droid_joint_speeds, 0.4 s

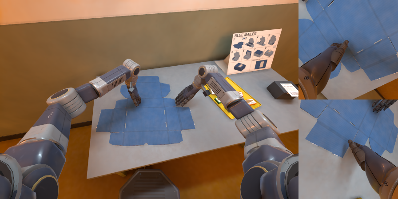R joints 35 60 -67 55 63 -86 -73, 554 -277 40, -2 -44 -90, 6 89 -44, 25, tips 55 104 74, 26 141 100, 5 147 109, -18 145 98, -39 121 88. L joints 13 69 -79 53 61 -92 -44, 545 152 72, -8 71 -70, -8 69 72, 27, tips 56 -104 74, 26 -140 102, 5 -153 99, -17 -145 97, -39 -120 89. Torso joints 602. Base. Head 0 53. Camera 104 -1 656, 61 0 -80, 0 -100 0

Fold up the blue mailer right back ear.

[0.10, -0.10, 0.17, -0.17, 0.22, 0.08, -0.37, 0.68, 0.000, 0.000, 0.000, 0.000, 0.000, 0.000, -0.002, 0.012, -0.019, 0.000, 0.000, 0.000, 0.000, 0.000, 0.000, 0.00, 0.00, 0.00, 0.00, 0.00, 0.00, 0.00, 0.67, 0.000, 0.000, 0.000, 0.000, 0.000, 0.000, 0.000, 0.002, 0.010, 0.000, 0.000, 0.000, 0.000, 0.000, 0.000, 0.000, 0.000, 0.000, 0.000, 0.00, 0.00]
